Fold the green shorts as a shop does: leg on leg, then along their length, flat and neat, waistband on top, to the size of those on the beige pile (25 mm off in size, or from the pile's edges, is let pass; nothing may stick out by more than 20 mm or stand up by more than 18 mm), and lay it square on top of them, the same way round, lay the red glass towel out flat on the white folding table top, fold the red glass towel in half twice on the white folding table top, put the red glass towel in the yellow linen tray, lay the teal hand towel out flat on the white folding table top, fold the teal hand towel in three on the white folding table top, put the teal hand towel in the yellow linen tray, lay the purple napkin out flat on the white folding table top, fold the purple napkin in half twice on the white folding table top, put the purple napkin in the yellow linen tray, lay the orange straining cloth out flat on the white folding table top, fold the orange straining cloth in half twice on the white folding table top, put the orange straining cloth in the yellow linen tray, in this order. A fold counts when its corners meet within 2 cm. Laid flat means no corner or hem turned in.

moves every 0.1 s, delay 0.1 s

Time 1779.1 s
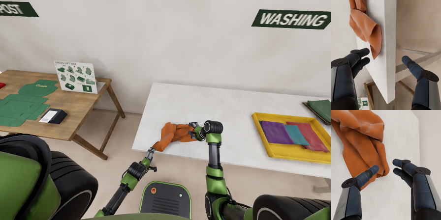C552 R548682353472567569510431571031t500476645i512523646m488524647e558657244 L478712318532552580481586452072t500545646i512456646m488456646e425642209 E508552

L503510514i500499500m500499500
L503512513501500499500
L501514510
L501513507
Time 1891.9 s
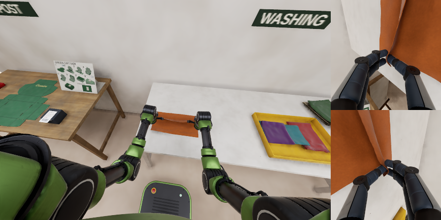C552 R566699380512571569513430570000t500494646i512506647m488506648e559652267 L481699393513572569488570429000t500509647i512496648m488495648e456652283 E508552

R501507508 L502507508
R501504505498500500500 L501504505498500500500
R500502501
hold
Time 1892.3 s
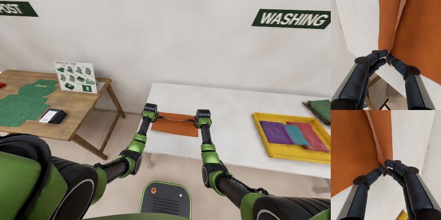C552 R566702383511574566513433573000t500494646i512506647m488506648e559650272 L482703396512574566487567427000t500509647i512496648m488495648e457650288 E508552

hold
hold
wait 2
L500499499
L500498498
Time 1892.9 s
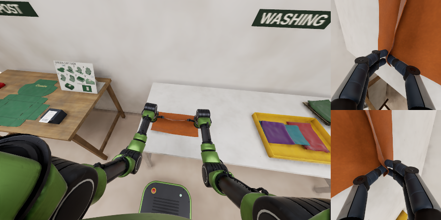C552 R566703384511574566513433573000t500494646i512506647m488506648e559650273 L482703396512575565487567426000t500509647i512496648m488495648e457649288 E508552

hold
hold
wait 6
R500499501 L500500501
R501500503499500500500 L500501502
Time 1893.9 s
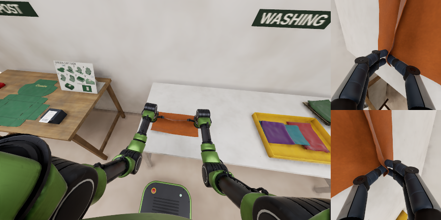C552 R566703384511574566513433573000t500494646i512506647m488506648e559650273 L482702396512575565487567426000t500509647i512496648m488495648e457650288 E508552

R502501505 L500503505499500501500
R503502507498500500500 L500505507498500501500
R503504507498500501500 L500506509497500501500
R502504508497500501500 L500506508
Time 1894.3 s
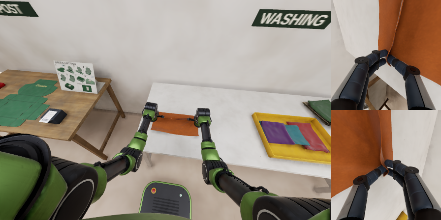C552 R567703386511575565513434574000t500494646i512506647m488506648e559649275 L482704398511576564486565426000t500509647i512496648m488495648e458649290 E508552

R502504508497500501500 L501505509498500501500
R501504508497500500500 L501505508497500501500
R501504507498500500500 L501503507
R501504505498500500500 L501502505498500500500
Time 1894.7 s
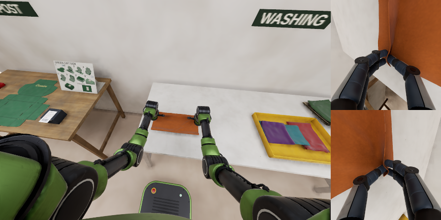C552 R568705389510578562514437576000t500494646i512506647m488506648e560646280 L482706402511578562486563423000t500509647i512496648m488495648e459646295 E508552

L500501503
R500500501
hold
hold
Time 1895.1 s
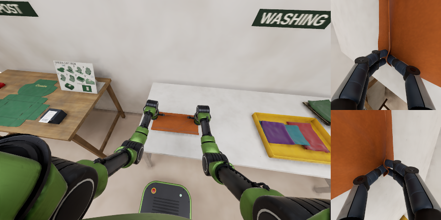C552 R568706390510579561514438577000t500494646i512506647m488506648e560645283 L482707403511579561486562423000t500509647i512496648m488495648e459644298 E508552

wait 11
L500499500
R500499500 L500498501
R500499502 L501498502
L501497503
R500498502 L501497504
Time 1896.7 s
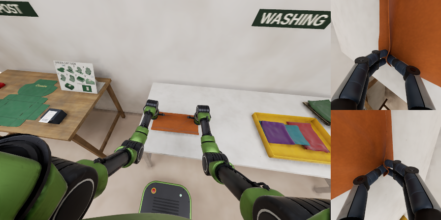C552 R568706390510579561514438577000t500494646i512506647m488506648e560644283 L482707403511579561486562423000t500509647i512496648m488495648e459644298 E508552

R500498501
L500498501
R500499500
hold
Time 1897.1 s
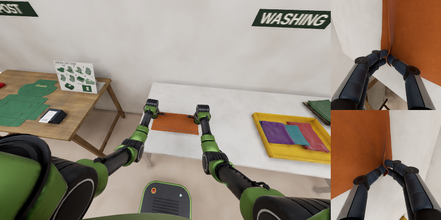C552 R568706391510579561514438577000t500494646i512506647m488506648e560644284 L483706405511579561486562423000t500509647i512496648m488495648e459643300 E508552

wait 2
R500499500 L500500499
R500499502
R501499503 L500501499
R501499503
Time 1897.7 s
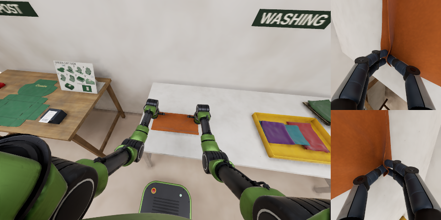C552 R568706392510579561514438577000t500494646i512506647m488506648e560644285 L483706405511579561486562423000t500509647i512496648m488495648e459643300 E508552

hold
hold
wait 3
R500498499
hold
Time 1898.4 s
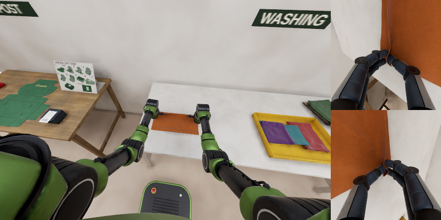C552 R568706393510579561514438577000t500494646i512506647m488506648e560643286 L483707405511579561486562423000t500509647i512496648m488495648e460643300 E508552

hold
hold
R500498501t500515492m500486494 L500498502t500484492i500513494
R500496504t500511494i500492496m500490495 L500496504t500487494i500509495m500510495
R501493508t500498498i500503499m500502498 L501493507t500500497i500496498m500497497
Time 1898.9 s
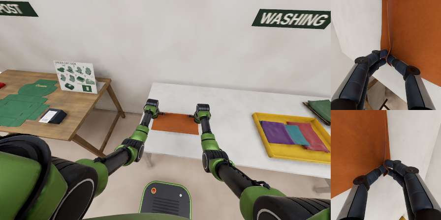C552 R568705393510579561514438577000t500494646i512506647m488506648e560643286 L483706405511579561486562423000t500509647i512496648m488495648e460643300 E508552

R502490510t500498499i500501500m500501499 L501491509t500499499i500497499m500498499
R502491510t500489500i500511500m500511499 L502491509t500509499i500488499m500489499
R502493507t500478500i500521500m500521499 L501493507t500520500i500479500m500479500
R501495504t500476500i500523500m500524500 Lt500524500i500476500m500477500
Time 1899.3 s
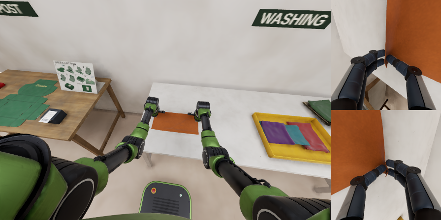C552 R569703396510579561514438577005t500488646i512511647m488510647e561641289 L483704408511579561486562423005t500512645i512490646m488489647e460641303 E508552

Rt500484500i500516500m500517500 Lt500516500i500483500m500484500
Rm500508500 Li500492500
L500499499
hold
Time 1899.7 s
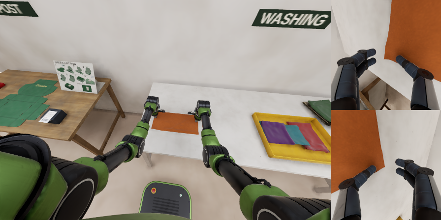C552 R569702397510579561514438577044t500469646i512530647m488530646e561640290 L483703409511579561486562423044t500531645i512470647m488470647e460641304 E508552

Rt500501500m500499500 Lt500499500i500501500m500501500
R499496499 L500496498500502500500
R499493498501500500500i500499500m500500501 L501493497501504500500
R498488496502500500500m500499500 L501488496501507500500t500496499i500503499m500503499
R498486494t500501500m500499500 L502485496502510500500t500498500i500502500m500501500
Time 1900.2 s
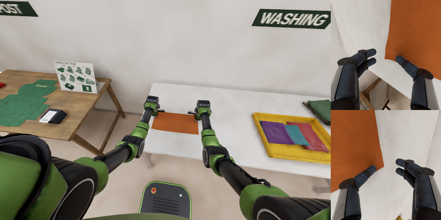C552 R568703395511578561514438577043t500470646i512530647m488530647e558642288 L482704407513578561483562423043t500531645i512471647m488471647e458643302 E508552

R498487492502500499500t500505499i500497499m500497499 L502485496502512499500t500496500i500503500m500503500
R497490492503501499500t500503500i500497500m500497500 L503490495502514499500t500499501
R496495491t500504499i500497499 L504494495502515499500t500497500i500502500m500503500
R495498489502501500500t500501500i500498500m500498500 L505497494502516499500t500499500m500501500
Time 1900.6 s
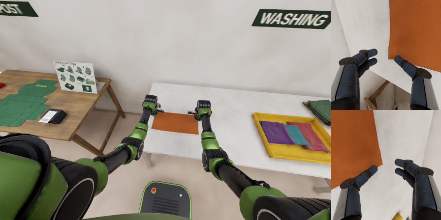C552 R568697395511576563514436575037t500473645i512527646m488527646e560643287 L485698407522577560473564428037t500527645i512474646m488474646e459642302 E508552

R495499488502500500500t500504500i500498500m500498500 L505499494502516498500t500496499i500503500m500503500
R494500486502500499500t500501500m500497500 L506500494502516498500t500500501i500499500m500499500
R493500485503501499500t500503500i500498500 L506500494502516498500t500496500i500502500m500503500
R492501484t500501500i500498500m500497500 L506500494502516499500t500499500i500502500m500502500
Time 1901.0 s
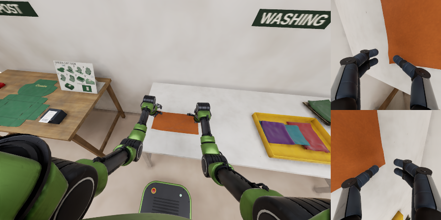C552 R566697391512575565514434574033t500475645i512525646m488525646e559645282 L487698406535575556461566436033t500525645i512475646m488475646e458643300 E508552

R492501484502501500500t500503500i500498500 L506500494501516499500t500496499i500503500m500503500
R492500484502500500500t500501500i500498500m500498500 L507500494501516499500t500499500
R492501483502500500500t500502500m500498500 L507500495501515498500t500496499m500502499
R492501483502501500500t500506498i500496499m500495499 L506500495502515498500t500499500i500502500m500502500
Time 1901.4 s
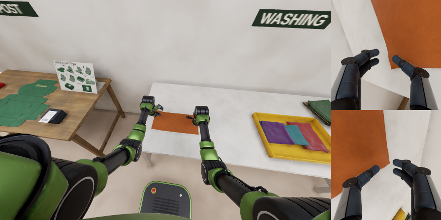C552 R564697386513573567514432572028t500477645i512523646m488523646e558649275 L490698404546574549450568446028t500522645i512477646m488478646e457643300 E508552

R491502483502501499500t500501500i500500501m500499500 L506500495502515498500t500497500m500502500
R491502483502501499500t500504499i500497499m500497499 L505501495502516499500t500500501i500502501
R491502484t500498502i500499501m500500501 L505501495502516499500t500498500i500501500
R492503484502500500500t500501500i500498500m500499500 L504501496502516499500t500494498i500505499m500504499
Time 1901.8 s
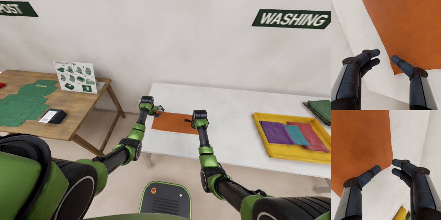C552 R561698380514572568514430570023t500481644i512521646m488520646e557651269 L492698402556572541442570457024t500520645i512479647m488480646e457643301 E508552

R493503486502500500500t500505499i500496499m500496499 L504501497501516499500t500498499i500502499m500501500
R493503486503501500500t500501500i500499500m500499500 L503502497501516499500t500495499i500505499m500504499
R494505488t500505499i500496499m500496499 L502503498501515499500t500501501i500501500m500500501
R495508489t500497501i500500501m500501501 L500507498501515499500t500496499i500504499m500504499
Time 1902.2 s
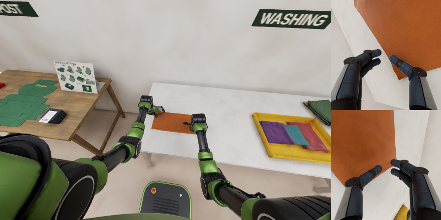C552 R558699375515570570515428568018t500483645i512519646m488518646e557653263 L494699401564570530436571470017t500516644i512483646m488482646e456642303 E508552

R496511491 L500510499501514499500t500504501i500499501m500499501
R496513492 L500513499500513500500
R497513494 L500513498500510500500
R498511495 L500509499500508500500t500502501
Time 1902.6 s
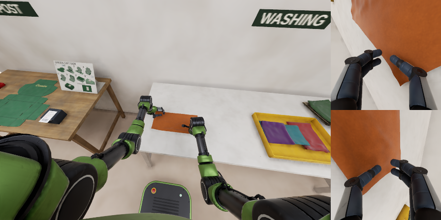C552 R556703373515569570515428568021t500481645i512519647m488518647e556654259 L494703401569570519433572482019t500518645i512483646m488482646e456639307 E508552

L500506498i500499500
hold
hold
L500499499
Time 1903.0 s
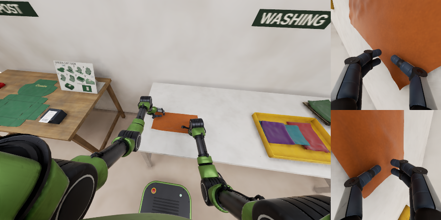C552 R556706372515569571515428568021t500481645i512519647m488518647e556655258 L494705400570569515432572485021t500520646i512482647m488482647e456637310 E508552

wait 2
R500500499
L500500499
R500501499 L500501499
R500502499 L500502499
R500503499
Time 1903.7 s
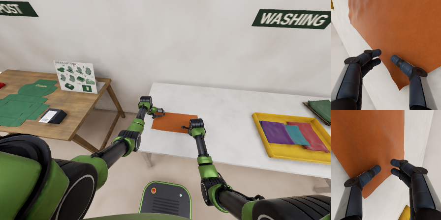C552 R556706372515569571515428568021t500481645i512519647m488518647e556655258 L494706400570570515432572485021t500520646i512482647m488482647e456637310 E508552

R500503499 L500501499
L500501499
R500501499 L500501499
hold
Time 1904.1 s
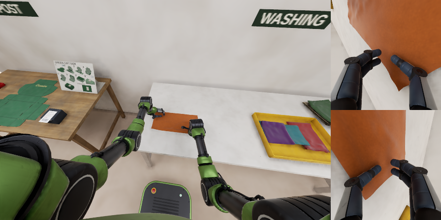C552 R556707372515569571515428568020t500481645i512519647m488518647e556655258 L494707400570569516432572485021t500520646i512482647m488482647e456637310 E508552

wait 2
Rt500498501 L500501499
R501501500
L500502499
L500502499
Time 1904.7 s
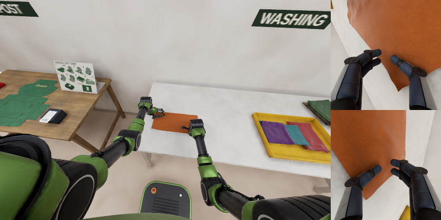C552 R556707372515569570515428568019t500482645i512519647m488518647e556655258 L494707401570570516432572485020t500518645i512482647m488482647e456637311 E508552

R500501499t500497501
Lt500503501
Rt500496502 L501501499
Lt500504501
Rt500495502 Lt500505501
hold
R501501501500499500500 L500500497500499500500t500506501
R502501502500497500500t500494501 L498500494500498500500t500506502
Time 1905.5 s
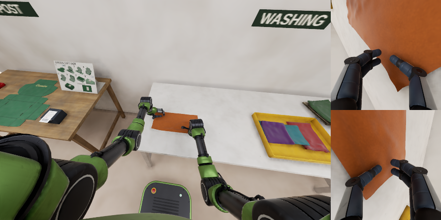C552 R556707372515569571515428568019t500482646i512519647m488518647e556655258 L494707401570570516432572485018t500517645i512482647m488482647e456636311 E508552

R503500505500495500500 L497500490500496500500
R503501506500493500500 L496500486500494500500t500506502
R504501508500493499500t500494501 L496500485500493500500
R504501508500492499500 L496501484500493500500
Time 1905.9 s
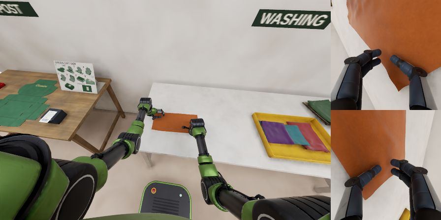C552 R557707373511569571511428568020t500481645i512519647m488518647e557654259 L493707399569570519433572483020t500519645i512482647m488482647e455640307 E508552

R503501509500492500500 L496501485500493500500
R503501509500492500500 L496502484500493500500
R503501509500493500500t500495502 L497502484500493500500
R502501508500493500500 L497501484500493500500
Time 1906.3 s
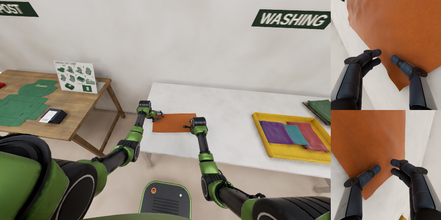C552 R557707377505569572505428569021t500480645i512519647m488518647e557654262 L492707394567570525434572477020t500519645i512482647m488482647e454645299 E508552

R502501508500492500500 L497501484499493500500
R502502508500492500500 L497501484499493500500
R501502508500492500500 L498501484499493500500
R501502508501492500500 L498501484500493500500
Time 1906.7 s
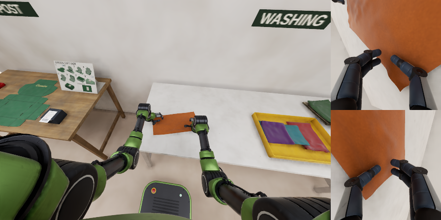C552 R558707380498570572498428570021t500480646i512519647m488518647e558653265 L490707389565570530436572471020t500519645i512482647m488482647e454648292 E508552

R500502509501492500500 L498501484500493500500
R500502508500493500500 L498501484500493501500
R499501508500493500500 L499501484500493501500
R499502508500493500500 L499501484500493500500
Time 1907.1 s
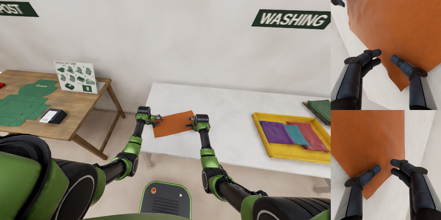C552 R558707383491569572492428569021t500481646i512519647m488518647e559652268 L489707384562570536439571466021t500520645i512482647m488482647e453651285 E508552

R499502508500492500500 L500502484499492500500
R499502508500492500500 L500502484499492500500
R498502507500492500500 L500501484499493500500
R497502508500493500500 L500501484500493500500
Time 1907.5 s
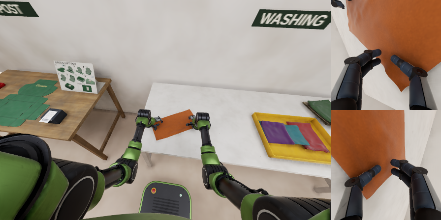C552 R557707385485569570486428568021t500481646i512519647m488518647e559650272 L489707379558571541442571460020t500519645i512482647m488482647e453653278 E508552

R497502507500493500500 L501501484500493500500
R496501508500493500500t500494501 L501501484500493500500
R496502508500492500500 L501501484500493500500
R496502508500492500500 L501501484500493500500
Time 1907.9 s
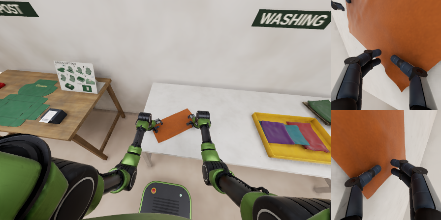C552 R556707388479570569480428567021t500481646i512519647m488518647e560649275 L489707374554571546445571455021t500519645i512482647m488482647e452655272 E508552

R496502507500492500500 L502502484500493500500t500505502
R496501507501493500500 L502502485500493500500
R496501505500494500500 L502501487499494500500
R496501504500495500500 L502501490499495500500
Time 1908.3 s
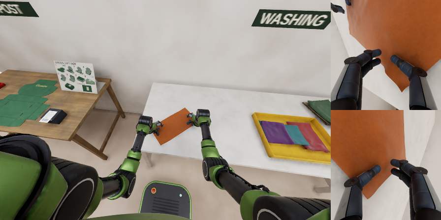C552 R555707391473569567474428564021t500481645i512519647m488518647e560647279 L490707369550571550449571451020t500519646i512482647m488482647e451656266 E508552

Lt500506501
Rt500495502
L500502498
R500502500
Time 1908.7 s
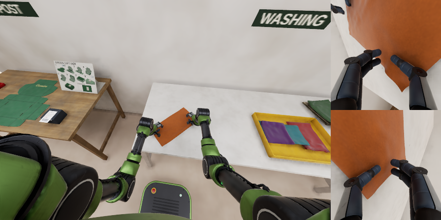C552 R554707392470570565471428563021t500480646i512519647m488518647e560646281 L490707367548571552451571449021t500519646i512482647m488482647e451656263 E508552

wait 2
R499501501500499500500 L500501496500499500500
R498501502500498500500 L501501494500498500500
R497502503501496500500 L502501490500497500500
R496503504501495500500t500495501 L503501488499496500500
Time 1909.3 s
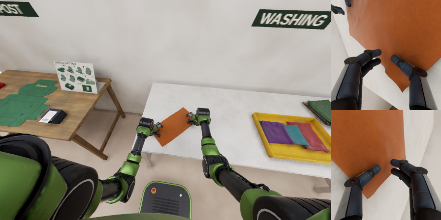C552 R553707392469570565470428563021t500480646i512519647m488518647e560646282 L490707367547571553452571448021t500520646i512482647m488482647e451656262 E508552

R495503505500494500500 L504502486499495500500
R494502505500494500500t500495501 L505502486499495499500
R493502505500494500500 L504502485499494499500
R493502504500494500500 L504501485500494500500
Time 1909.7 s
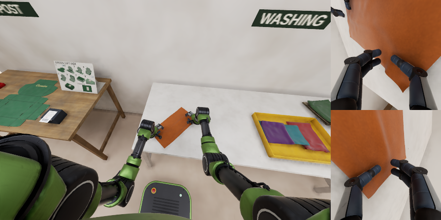C552 R552707394465569563466428561021t500481645i512519647m488518647e560645284 L491707363544571555455570445021t500520645i512482647m488482647e450657259 E508552

R493502504500494500500 L504501485500494500500
R493502503500494500500 L504501485500494500500
R492502503500494501500 L505501486500494500500
R492502503500494501500t500494502 L505501486499494500500
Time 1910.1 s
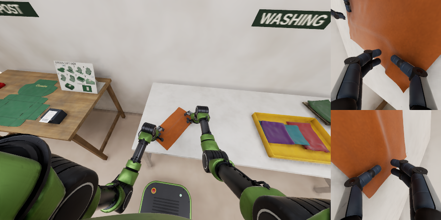C552 R550707396461569560462428558020t500481645i512519647m488518647e560643287 L492707358541571558459570442021t500520645i512482647m488482647e449657254 E508552

R492502503500494500500 L505502486499494500500
R492502503500494500500 L505502486499493500500
R491502502500494500500 L505502486500493500500
R491502502500494500500 L505501485500493500500
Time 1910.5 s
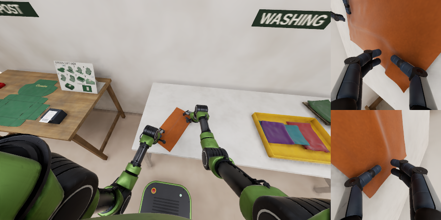C552 R547707397457569557458428555020t500481645i512519647m488518647e560641289 L494707354536571560464570439021t500519645i512482647m488482647e448657251 E508552

R490502502500493500500t500494502 L505501486500494500500
R490502502500493500500 L505501486500494500500
R490502501500493500500 L506501486500493500500
R490502501500494501500 L506501486499493500500
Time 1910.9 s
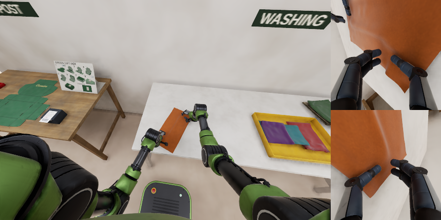C552 R544707398452569554454428552020t500481645i512519647m488518647e560639292 L496707349531571563468570436021t500520645i512482647m488482647e446657248 E508552

R490502500500493501500 L506501486499493500500
R490502500500493500500 L506501486499493500500
R490502499500493500500t500493502 L507501486500493500500
R490502499500493500500 L506501486500493500500
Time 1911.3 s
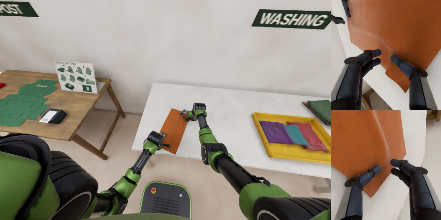C552 R541707398448569550450428548021t500481646i512519647m488518647e559638294 L498707345525572565474570433021t500520645i512482647m488482647e444657246 E508552

R490502497500492500500 L506501486500492500500
R490502496500492500500 L506501487500492500500
R490503495500492500500 L506501487500492500500
R491503495500492500500 L505501486499491500500
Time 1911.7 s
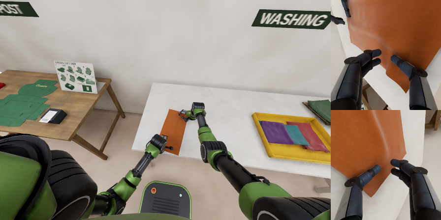C552 R538707398444569545446428543021t500480646i512519647m488518647e558637296 L500707340519572567480570431021t500520645i512482647m488482647e442656245 E508552

R491503494500491500500 L505502486499491500500
R491503493500491500500 L505502486499491500500
R492503492499491500500 L504502486500491500500
R492503491499491501500 L504501485500491500500
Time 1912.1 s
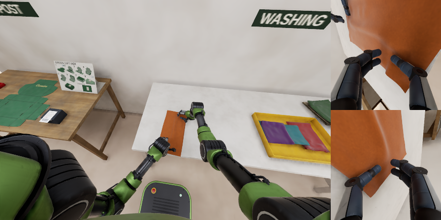C552 R535707397440569540442428537021t500481646i512519647m488518647e558636297 L501707336512572568488569429020t500519645i512482647m488482647e441656244 E508552

R492503490499491501500 L503501485500491500500
R492503489500491500500 L503501486499491500500
R494503490500492500500 L502501488499492500500
R495502491500494500500t500493501 L501501491499494500500
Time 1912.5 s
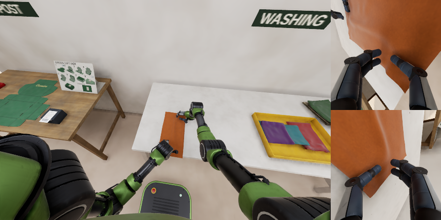C552 R532707394436569533438428531020t500481646i512519647m488518647e557636297 L502707331504572569495569428020t500519645i512482647m488482647e440656244 E508552

L500501494500496500500
Rt500492501
L500501498
hold
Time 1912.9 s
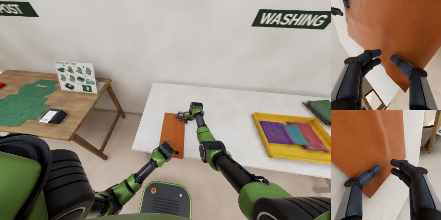C552 R531707392434569530436428528021t500481645i512519647m488518647e557636296 L503707329500572569500569428020t500519645i512482647m488482647e439656244 E508552

Rt500493502
hold
R500502496 L500501498
R500502495 L500501497
R500502493499500500500 L499501495
R500503492 L499502494t500507502
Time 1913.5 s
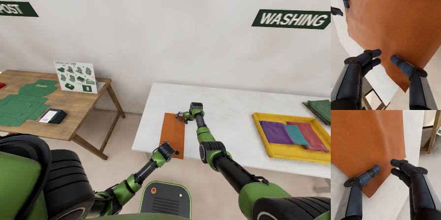C552 R531707391434569530437428528021t500480645i512519647m488518647e557637295 L503707329500572569500569428020t500519645i512482647m488482647e439656244 E508552

R499503493 L499502494
R499503494 L499502495
R499503495499500501500
hold
